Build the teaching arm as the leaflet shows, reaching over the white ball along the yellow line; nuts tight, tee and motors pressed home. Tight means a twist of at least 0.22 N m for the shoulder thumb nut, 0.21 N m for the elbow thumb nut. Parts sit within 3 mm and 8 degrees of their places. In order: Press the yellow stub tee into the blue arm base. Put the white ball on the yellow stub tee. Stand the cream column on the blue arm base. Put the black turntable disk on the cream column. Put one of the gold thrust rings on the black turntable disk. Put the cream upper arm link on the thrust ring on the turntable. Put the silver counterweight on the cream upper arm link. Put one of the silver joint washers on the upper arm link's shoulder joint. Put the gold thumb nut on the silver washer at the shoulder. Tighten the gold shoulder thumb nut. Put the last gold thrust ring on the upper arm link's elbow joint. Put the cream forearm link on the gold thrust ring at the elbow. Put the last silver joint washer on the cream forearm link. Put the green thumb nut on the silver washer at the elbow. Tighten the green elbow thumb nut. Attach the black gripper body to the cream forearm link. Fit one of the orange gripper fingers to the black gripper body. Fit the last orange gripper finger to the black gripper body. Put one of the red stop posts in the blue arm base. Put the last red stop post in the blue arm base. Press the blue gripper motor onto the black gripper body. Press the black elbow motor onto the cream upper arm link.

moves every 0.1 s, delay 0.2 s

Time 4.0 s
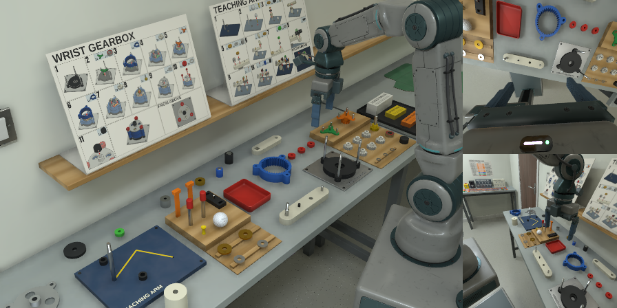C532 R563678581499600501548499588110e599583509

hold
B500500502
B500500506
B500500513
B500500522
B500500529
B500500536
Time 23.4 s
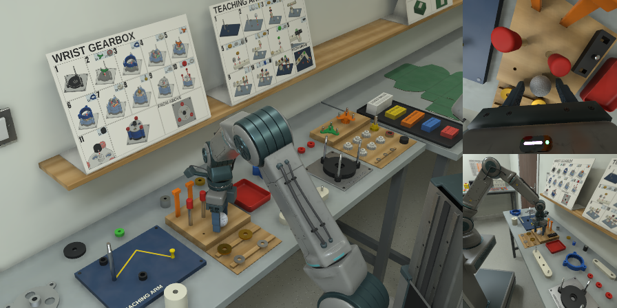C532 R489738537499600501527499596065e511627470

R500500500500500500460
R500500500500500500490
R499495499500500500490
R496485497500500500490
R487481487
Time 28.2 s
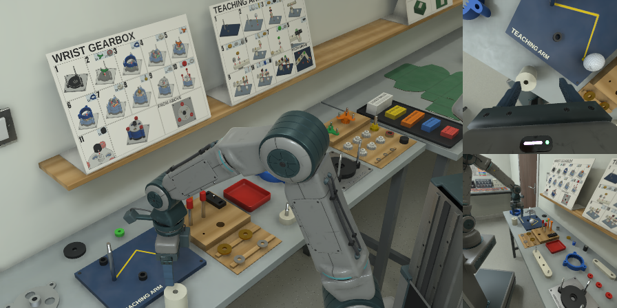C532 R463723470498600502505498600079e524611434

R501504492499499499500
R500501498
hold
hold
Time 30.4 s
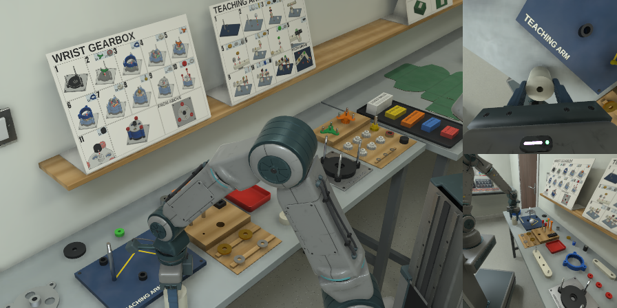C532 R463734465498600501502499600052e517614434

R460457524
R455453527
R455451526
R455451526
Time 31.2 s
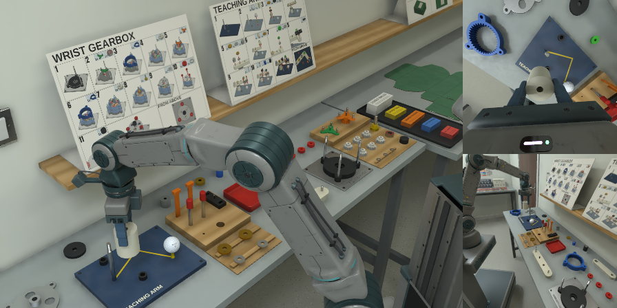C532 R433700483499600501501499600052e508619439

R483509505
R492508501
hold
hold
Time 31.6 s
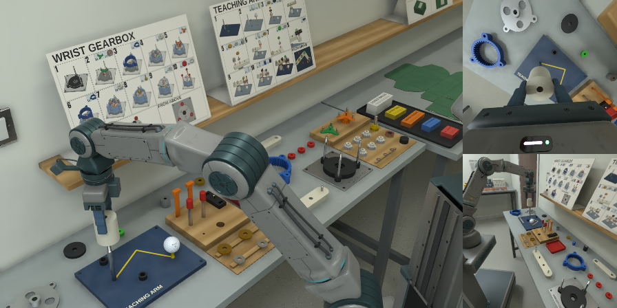C532 R423698487499600501501499600052e498626444

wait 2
R500504501
R500510501
R501513500
R501512500
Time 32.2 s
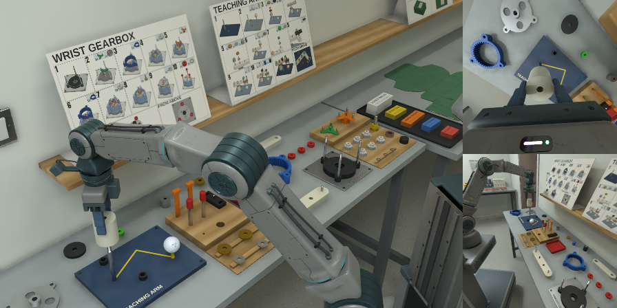C532 R422698487498600501502499600052e497627444

R501507500
hold
hold
hold
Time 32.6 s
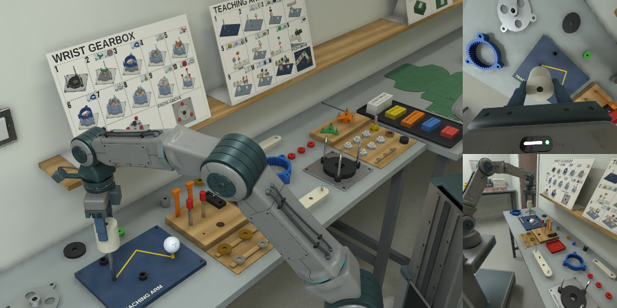C532 R423703488498600501502499600052e497627444

hold
R500512500
R500525500
R500540500
R501548500e488511499
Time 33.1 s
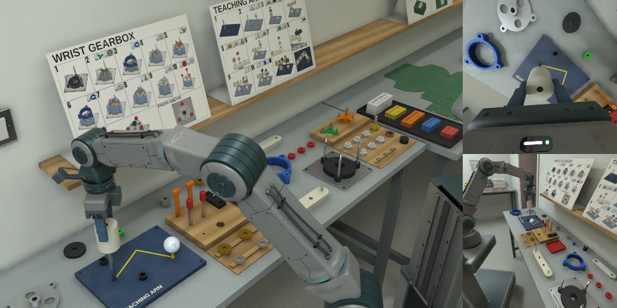C532 R423704488498600501502499600052e497627444

R500549500e486513499
R500544500
R501533500
R501523500
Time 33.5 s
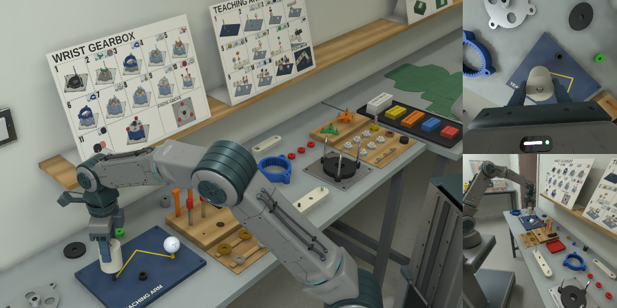C532 R422722488498600501502499600052e492632444

R501511499
hold
hold
R500500500
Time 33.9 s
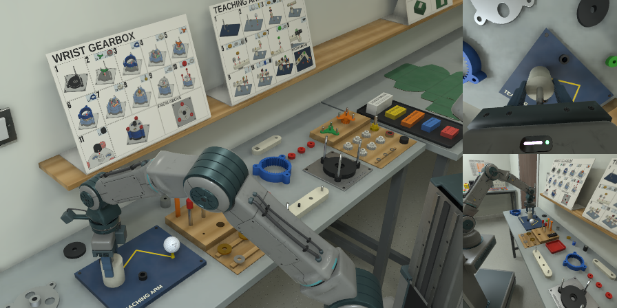C532 R422732488498600501502499600052e489635445

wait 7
R500500500500500500530
hold
hold
hold
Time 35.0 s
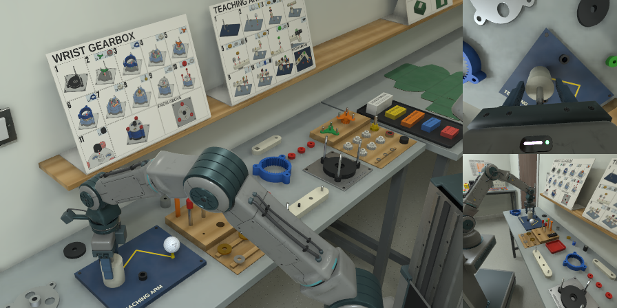C532 R422732488498600501502499600079e489635445

R500497500
R500488500500501501500
R499479500501503503500
R495476503504511507500
R489479507506519510500
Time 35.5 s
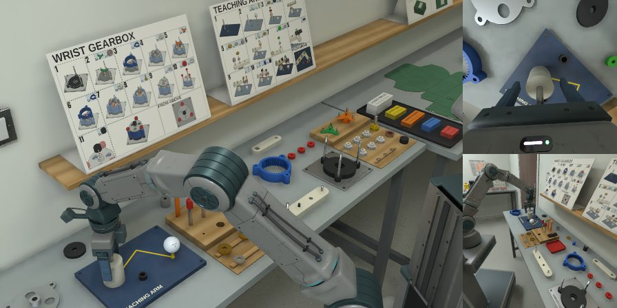C532 R422729488497600501503499600082e491633444

R484488511508525513500
R481497514508526514500
R480503515508527515500
R480504516508527515500
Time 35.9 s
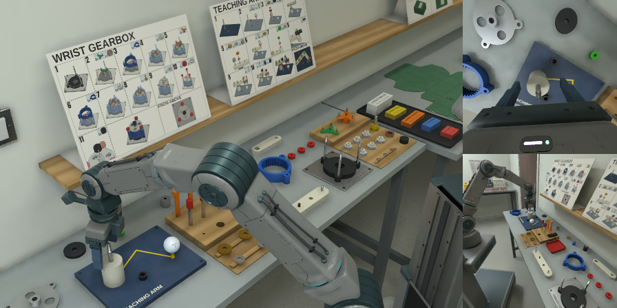C532 R418723490487599510525493597082e493630440

R482504515509527515500
R482504516509527514500
R482507517509526514500
R482512519508525514500
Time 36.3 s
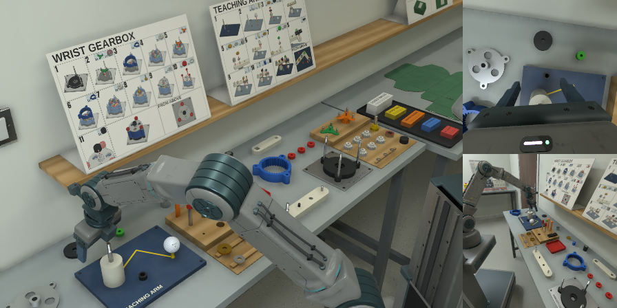C532 R409724497473591532564492576082e488634431

R483519519507520511500
R482524520505513508500
R482525520503506504500
R481521521
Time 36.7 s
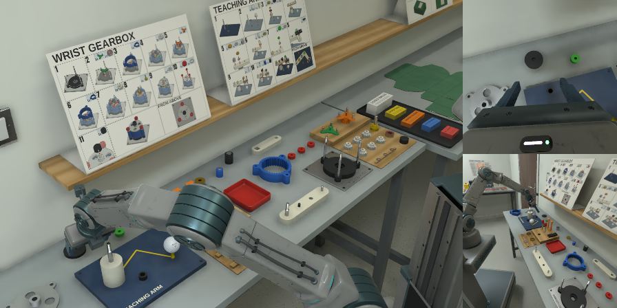C532 R403729504472583548584498554082e481642425

R479514520500500500500
R478508521
R478503521
R482501518
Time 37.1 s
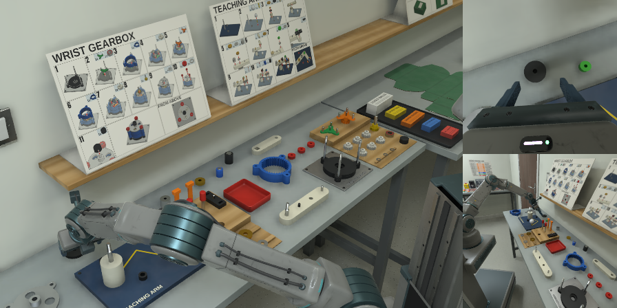C532 R395737512472581552587499549082e473654430

R489500510
hold
hold
R500499500
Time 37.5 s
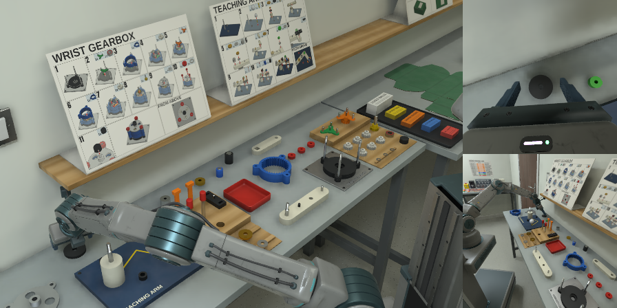C532 R388738520472581551587499549082e470661437

hold
hold
R500501500
R500507501
R500514502
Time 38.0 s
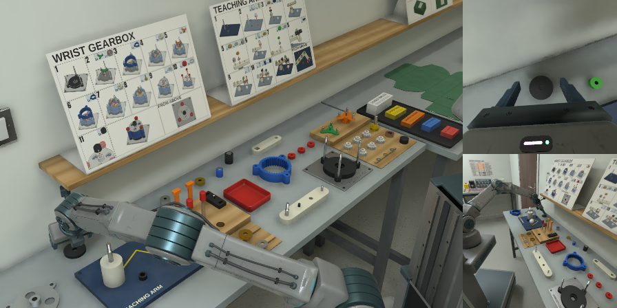C532 R388738520472581551587499549082e470661437

R500518502
R500517501
R500510500
hold
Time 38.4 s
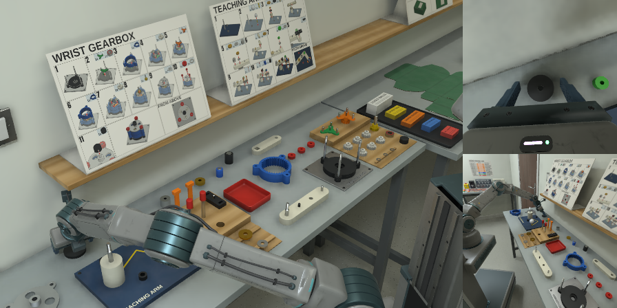C532 R388743520472581551587499549082e469664438

hold
R500500500500500500460
R500500500500500500460
R500500500500500500460
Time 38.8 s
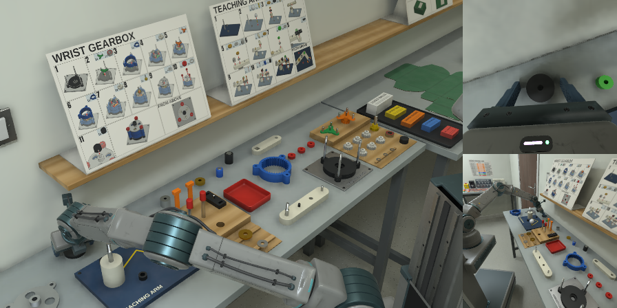C532 R388745520472581551587500549073e468665438

R500500500500500500490
R501499499500500500490
R506493495500500500490
R512487489
R514483480
